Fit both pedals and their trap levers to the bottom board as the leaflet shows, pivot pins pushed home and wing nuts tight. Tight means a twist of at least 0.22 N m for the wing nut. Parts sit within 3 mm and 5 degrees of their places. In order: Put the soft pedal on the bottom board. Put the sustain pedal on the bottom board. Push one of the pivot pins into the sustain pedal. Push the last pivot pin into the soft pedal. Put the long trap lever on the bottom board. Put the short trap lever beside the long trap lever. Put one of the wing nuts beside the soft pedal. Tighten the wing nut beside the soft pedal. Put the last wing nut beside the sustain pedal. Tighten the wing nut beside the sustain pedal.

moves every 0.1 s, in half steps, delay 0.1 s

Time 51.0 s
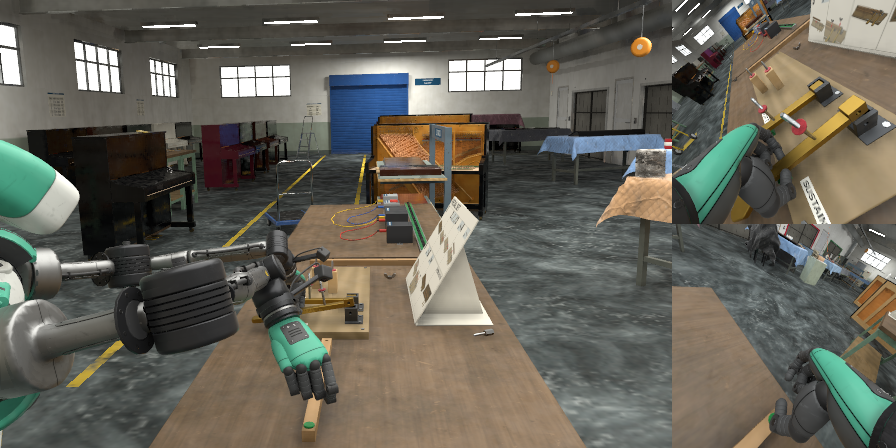C510 R492610478519598508545498411015t517526606i517569608m506543574r490540566l478539560e457549416 L475619611507600499489499401005t518467607i518439609m506455562r490457556l478458551e384578577

hold
L503502498500500500500
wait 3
L502502499500500503500
L502502499501500504500
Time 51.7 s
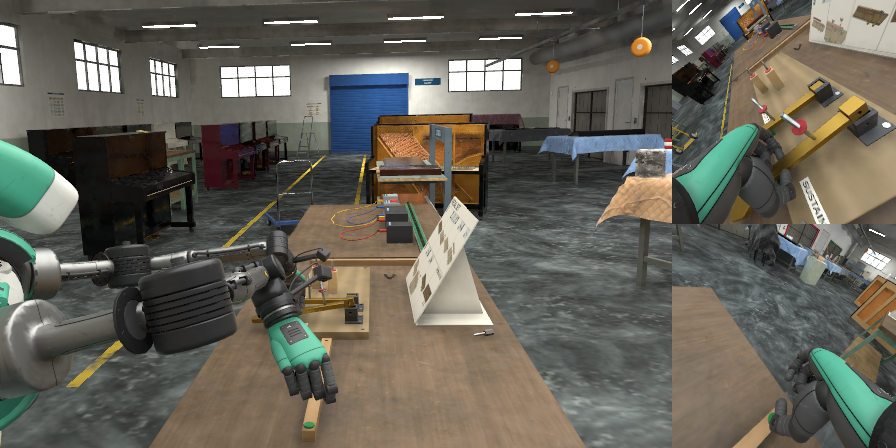C510 R492610478519598508545498411015t517526606i517569608m506543574r490540566l478539560e457550416 L475619611508600499489500401005t517467607i518439608m506455562r490457556l478458551e384578577

L502502499500500507500
L502502499500500507500
L502502499500500507500
hold
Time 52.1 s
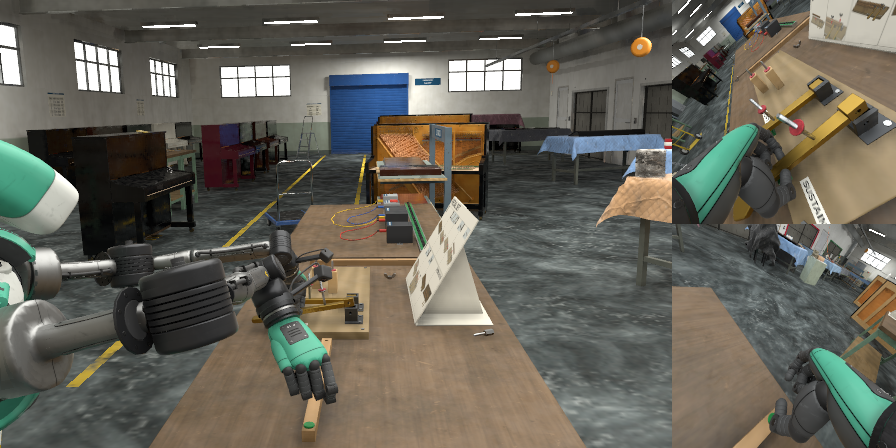C510 R492610478519598508545498411015t517526606i517569608m506543574r490540566l478539560e457550416 L475619611503600499490500401005t517467607i518439608m506455562r490457556l478458551e386577576

hold
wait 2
L502502499500500503500
hold
L502504499500498503500
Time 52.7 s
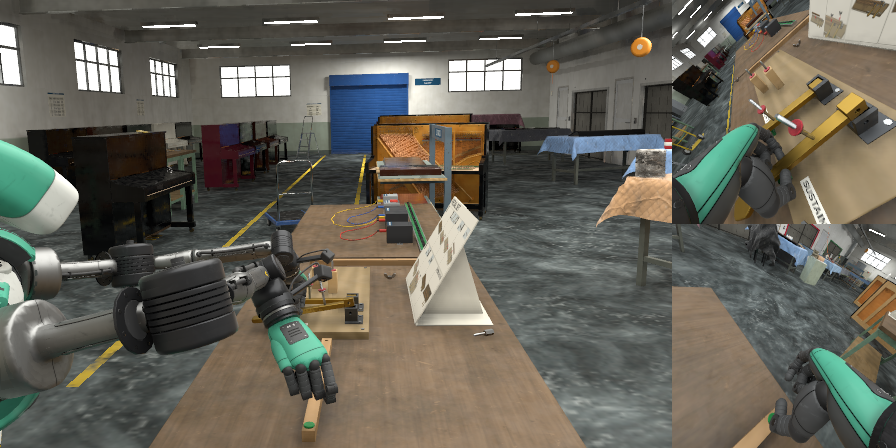C510 R492610478519598508545498411015t517526606i517569608m506543574r490540566l478539560e457550416 L475619611502600500490500401005t517467607i518439608m506455562r490457556l478458551e387577575

L502504499500498503500
L502504499501500504500
L502504499501500504500
L500504500499498506500
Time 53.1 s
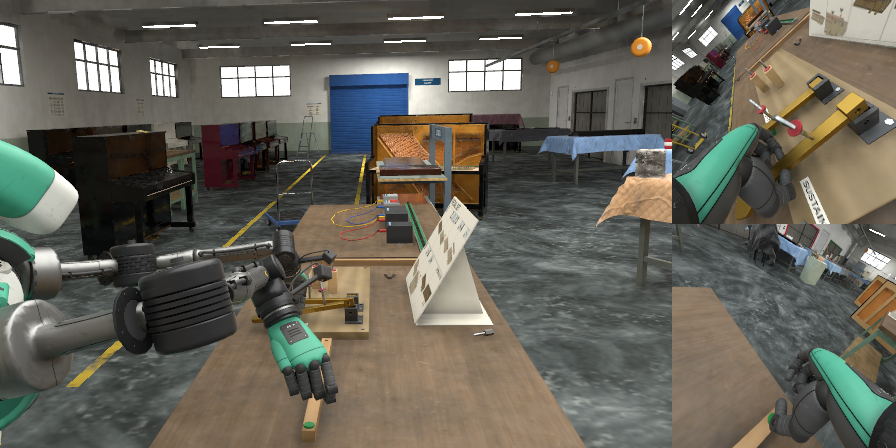C510 R492610478519598508545498411015t517526606i517569608m506543574r490540566l478539560e457549416 L475619611501600500491500400005t517467607i518439608m506455562r490457556l478458551e388576574

hold
hold
hold
L502502499501500504500
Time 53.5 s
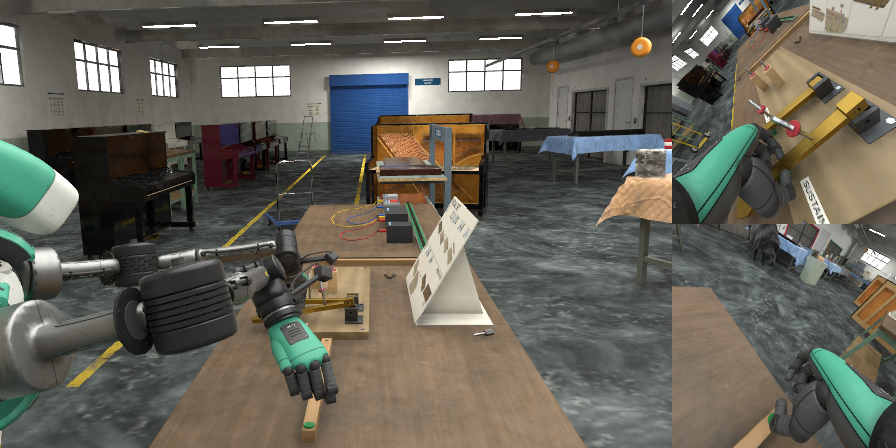C510 R492610478519598508545498411015t517526606i517569608m506543574r490540566l478539560e457550416 L475619611498600500492499400005t517467607i518439608m506455562r490457556l478458551e390576572

L502500499500500507500
L500498500500500507500
L499496498499500506500
L499496498501500504500
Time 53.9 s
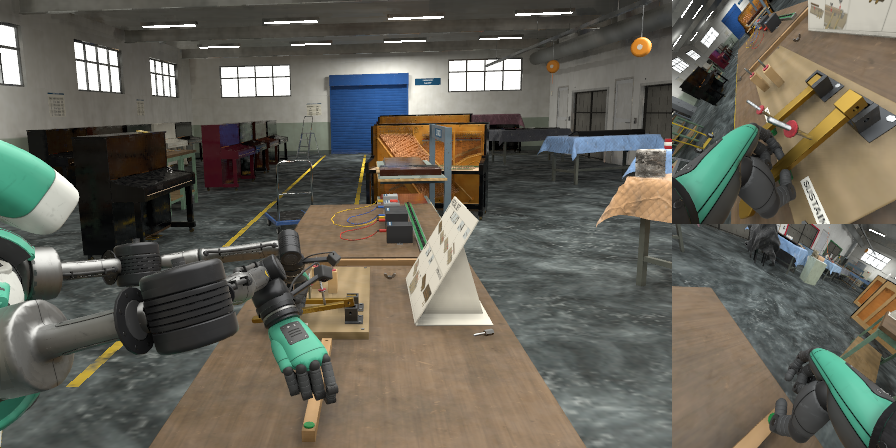C510 R492610478519598508545498411015t517526606i517569608m506543574r490540566l478539560e457550416 L475619611494600500492499400005t517467607i518439608m506455562r490457556l478458551e391575571

L499494498502500506500
L500492500500498507500
L500492500500498507500
L499490498
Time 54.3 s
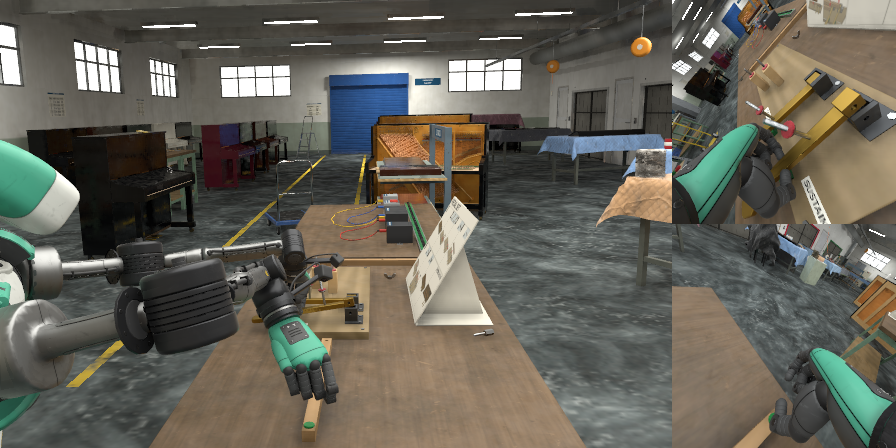C510 R492610478519598508545498411015t517526606i517569608m506543574r490540566l478539560e457550416 L475619611490600500492499400005t517467607i518439608m506455562r490457556l478458551e394574568

L499492498501500504500
hold
hold
hold
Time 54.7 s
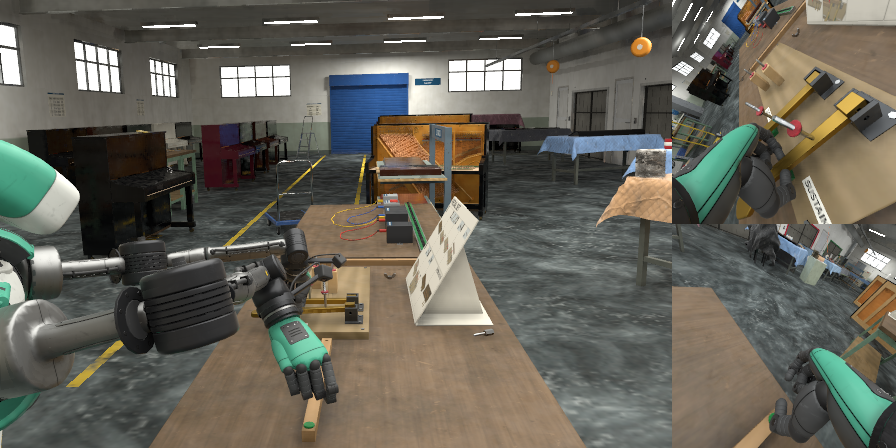C510 R492610478519598508545498411015t517526606i517569608m506543574r490540566l478539560e457549416 L475619611487599500493499400005t517467607i518439608m506455562r490457556l478458551e396573565

L499494498501500502500
L500496497
L500498497502500503500
L502498499501500504500
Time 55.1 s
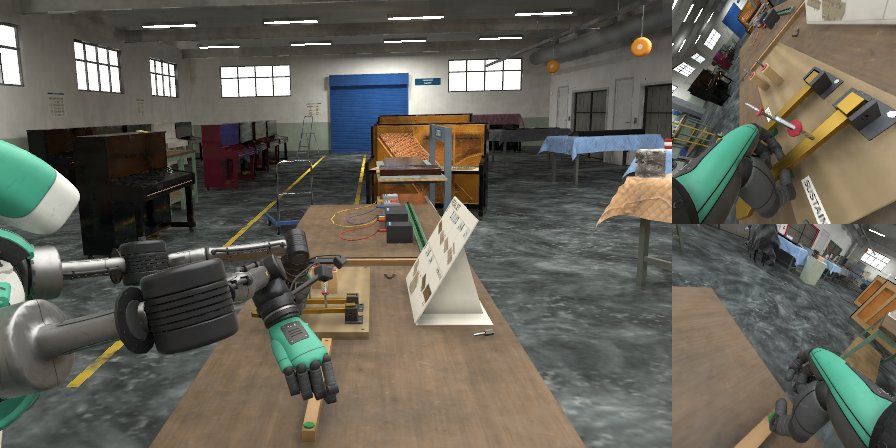C510 R492610478519598508545498411015t517526606i517569608m506543574r490540566l478539560e457549416 L475619611486599500493499400005t517467607i518439608m506455562r490457556l478458551e397573564

L502498499
L500498500
L499498498
L499498498
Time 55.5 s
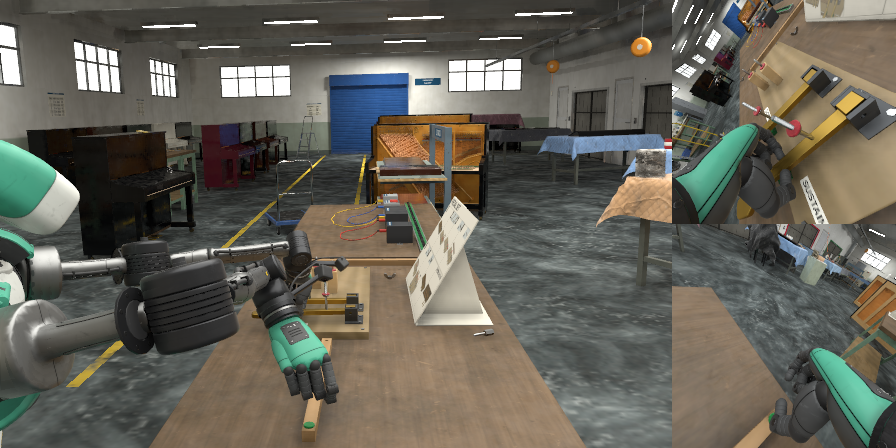C510 R492610478519598508545498411015t517526606i517569608m506543574r490540566l478539560e457549416 L475620611484599500493499400005t517467607i518439608m506455562r490457556l478458551e399573562

hold
hold
L499498498500500503500
hold
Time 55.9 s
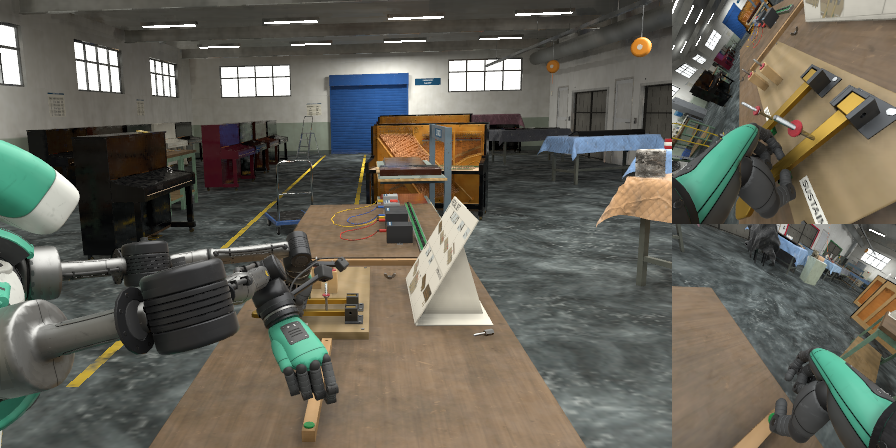C510 R492610478519598508545498411015t517526606i517569608m506543574r490540566l478539560e457549416 L475620611484599500492499400005t517467607i518439608m506455562r490457556l478458551e398573562

L499498498500500503500
L499500498
hold
hold
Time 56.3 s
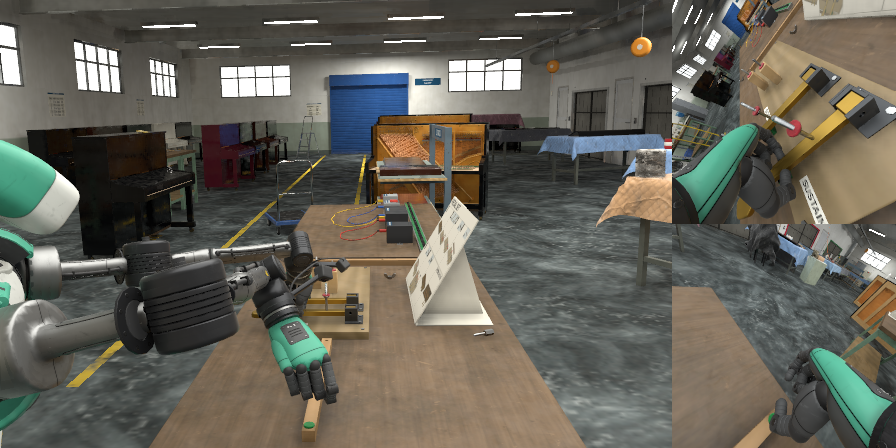C510 R492610478519598508545498411015t517526606i517569608m506543574r490540566l478539560e457549416 L475620611483598500492499400005t517467607i518439608m506455562r490457556l478458551e400572559

L500494500
Lt503482490i504518487
hold
hold
hold
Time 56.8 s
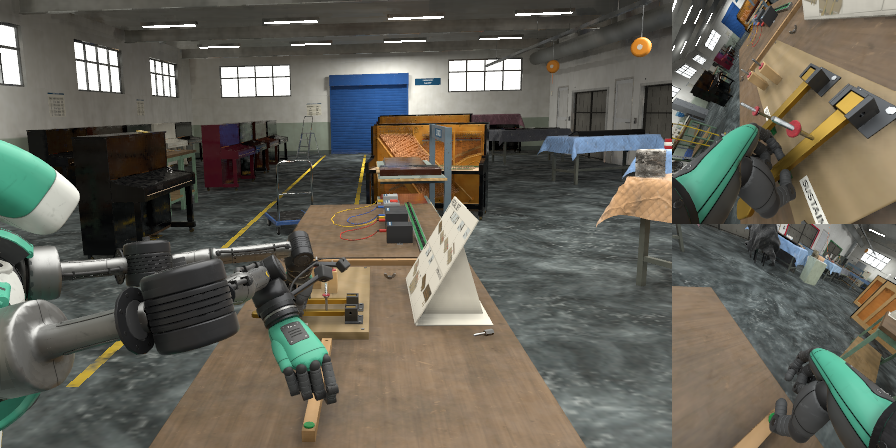C510 R492610478519598508545498411015t517526606i517569608m506543574r490540566l478539560e457550416 L475620611482598500492499400005t517467607i518439608m506455562r490457556l478458551e401572559

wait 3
L499502498t502487494i503513492
L499504498500502500500t501496498i501504498
Lt500501500i500499500
Lt499502500
L502494499t499503501i499498500
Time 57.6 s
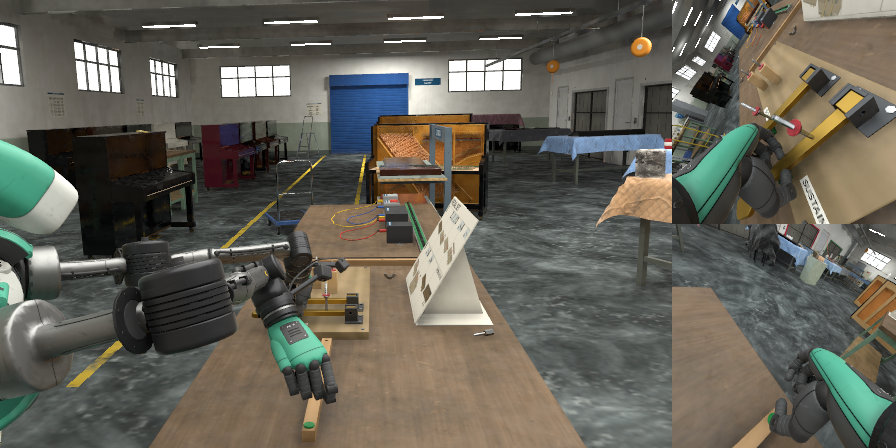C510 R492610478519598508545498411015t517526606i517569608m506543574r490540566l478539560e457549416 L475620611483598500491499400006t518468607i518438608m506455562r490457556l478458551e400572559

L499480498t500503501i499498500
L499462498t500506501i499493499m500501502r500501502l500501501
L497454502m500502507l501502503
L498456501t500503499i500496499m500502507r500502506l501502506
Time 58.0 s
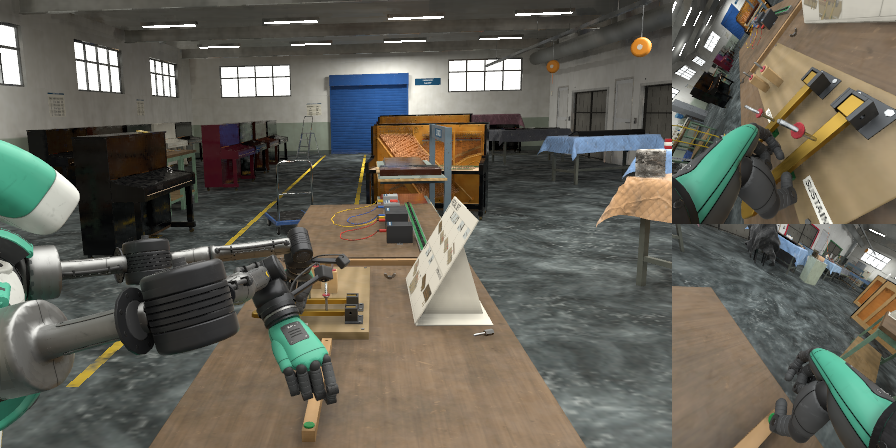C510 R492610478519598508545498411015t517526606i517569608m506543574r490540566l478539560e457550416 L475617611482598500491499400012t517472608i517435608m506455563r490458557l478458551e400571560

L498464501m500501507r500501504l500500504
L499480498i500501500m500500505l500501502
Lt500500499m500500504r500500502l500500502
Lr500500502
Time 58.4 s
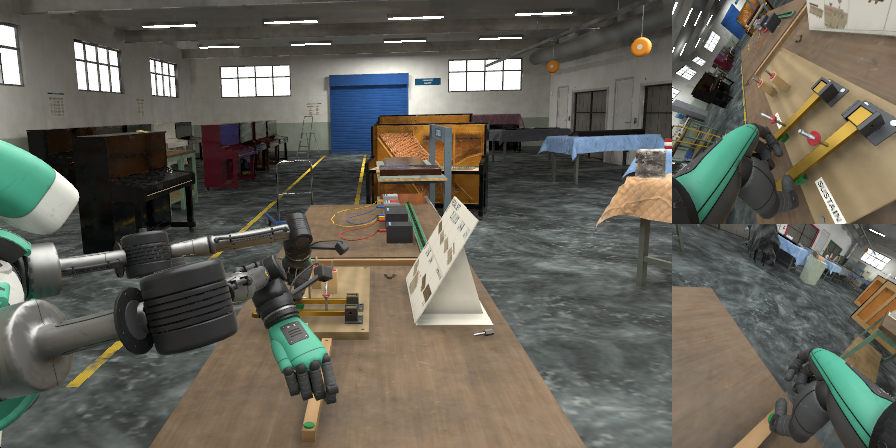C510 R492610478519598508545498411015t517526606i517569608m506543574r490540566l478539560e457549416 L475609611482598500491499400016t517475607i517431607m506457571r490459562l478460556e400567559

Lr500500502
Lr500500502l501500501
Lr500500502
Lm500499501l500500501
L501500502r500500501l500501501
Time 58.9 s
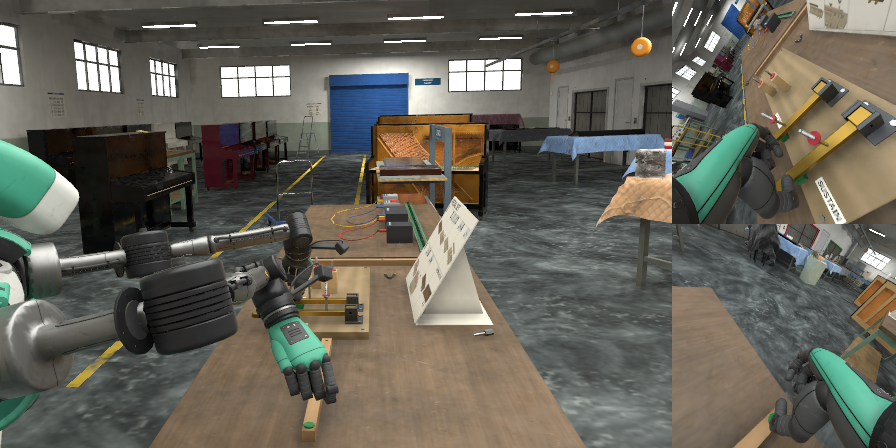C510 R492610478519598508545498411015t517526606i517569608m506543574r490540566l478539560e457550416 L475609611482598500491499400015t517475606i517432607m506457574r490459565l479460559e400567559

hold
L500498500
hold
hold
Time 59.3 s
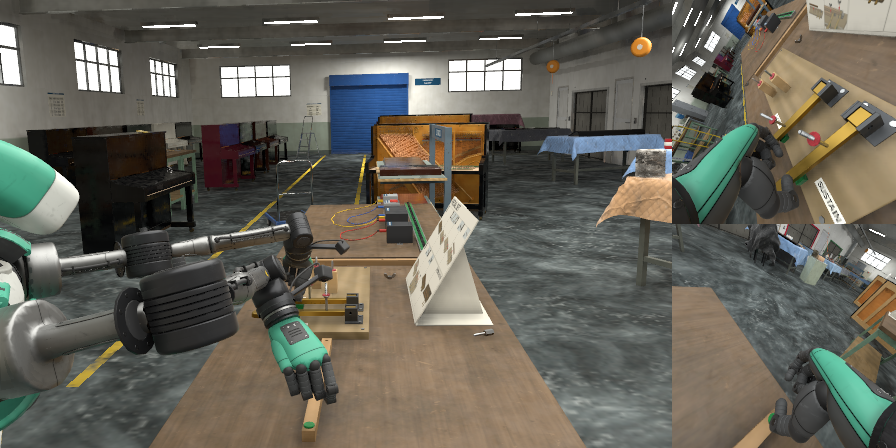C510 R492610478519598508545498411015t517526606i517569608m506543574r490540566l478539560e457550416 L475609611482598500491499400016t517475606i517432607m506456574r490460566l478461560e401567559

B499498502
B497491508
B495482516
B492472525
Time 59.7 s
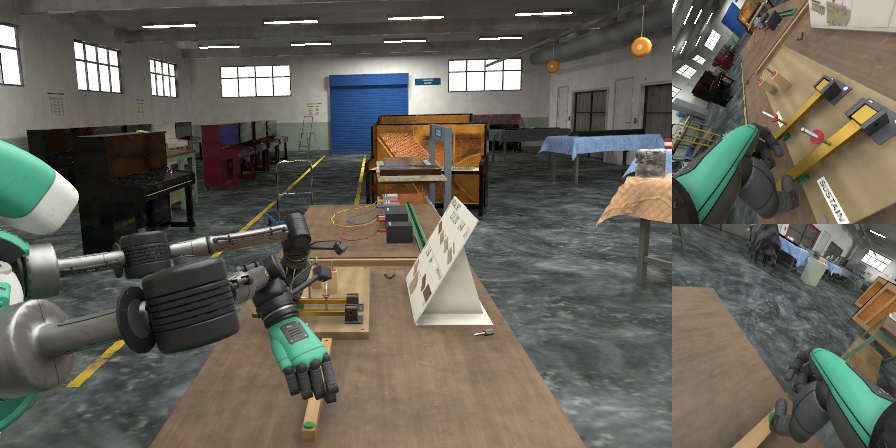C510 R492610479519598508546498411015t517526606i517569608m506543574r490540566l478539560e458550416 L473610612482598500493498400016t517475606i517432607m506456574r490460566l478461560e400567558

B489463532
B487456539
B486451543
B486447547
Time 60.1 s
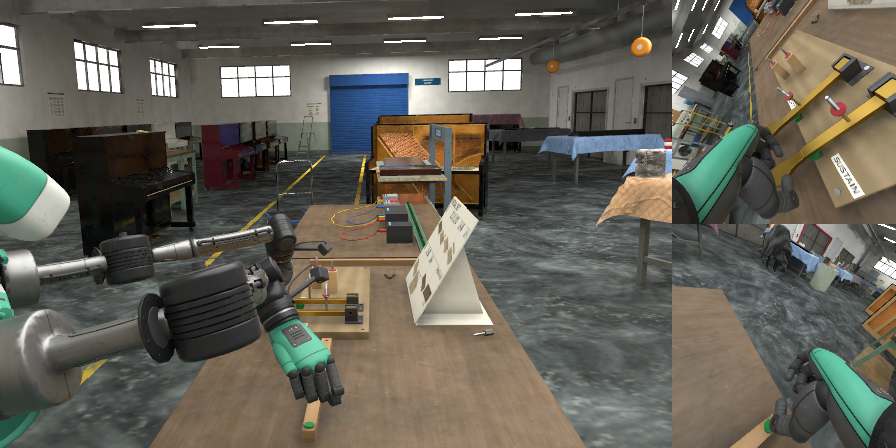C510 R493610476518598510555498416015t517526606i517569608m506543574r490540566l478539560e464549411 L461609606483598498503499400016t517475606i517432607m506456574r490460566l478461560e394567547

B485446548
B485446548
B486448545
B487452542
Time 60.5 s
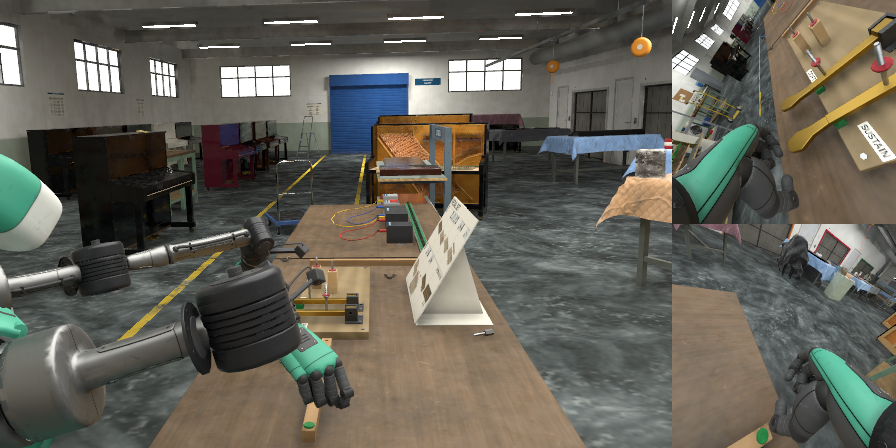C510 R495610473517598512564498423015t517526606i517569608m506543574r490540566l478539560e475550405 L448610599483598496515499401016t517475606i517432607m506456574r490460566l478461560e387567531

B488459536
B490467530
B493476522
B496486513
